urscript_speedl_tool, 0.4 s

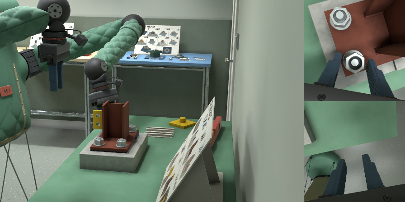R -263 267 1222, 0 100 0, -15 0 -99, 28. L -151 496 1638, 29 93 -24, -63 -1 -78, 43. Camera 602, 0 24 97, 100 -2 0

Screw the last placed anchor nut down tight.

speedl(in_tool([0.000, 0.001, 0.000, 0.00, 0.00, 0.00]), a=5) # right
rq_move(190) # right
speedl(in_tool([-0.001, 0.002, 0.000, 0.19, 0.00, -0.42]), a=5) # left
rq_move(156) # left
